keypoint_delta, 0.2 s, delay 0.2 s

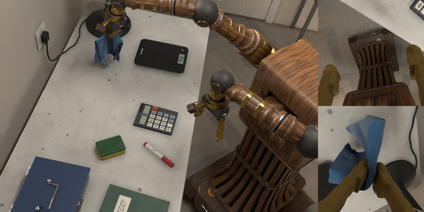R -97 1047 1218, -20 95 22, -64 -30 71, 3. L 267 1046 797, 0 100 0, -57 0 82, 100. Camera 1965, 7 77 64, 100 -10 0

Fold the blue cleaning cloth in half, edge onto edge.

R500500500497498503503501497 L500500500500500500500500500
